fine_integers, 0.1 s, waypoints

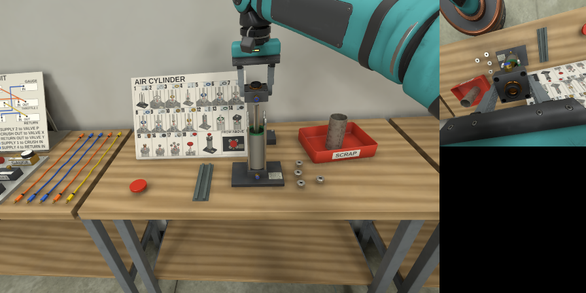R 581 138 290, 0 0 -100, 25 97 0, 59. Base. Camera -18 317 539, 83 -10 -56, -17 -98 -9
58076,13836,28951,3933,31151,23,5939,0,0,0

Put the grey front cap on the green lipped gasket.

57994,13815,27325,3919,31137,-19,4957,-17,39,2
